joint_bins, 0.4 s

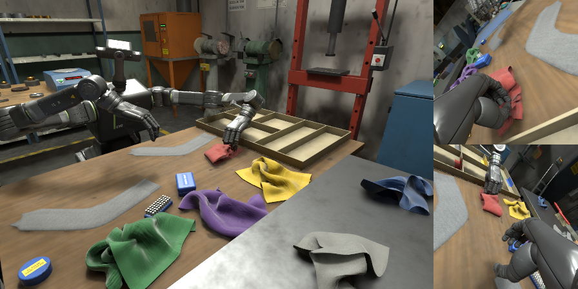R joints 130 51 -83 97 106 -65 0, 589 -152 935, 9 10 -99, 63 76 14, 45, tips 15 16 124, 21 77 126, 4 77 126, -13 78 122, -28 80 109. L joints 110 29 -71 43 122 -88 -74, 694 177 816, 4 -19 -98, 1 98 -19, 0, tips 17 -47 118, 21 -61 124, 4 -62 124, -13 -63 122, -28 -65 109. Torso joints 79. Base. Camera 1329 -550 1272, -64 65 -42, 72 70 -2

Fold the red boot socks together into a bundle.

128 128 128 128 128 128 128 121 128 128 128 128 128 128 128 128 128 128 128 128 128 128 128 125 130 132 131 131 131 128 0 128 125 127 127 131 127 129 130 127 128 131 128 128 131 128 128 128 128 128
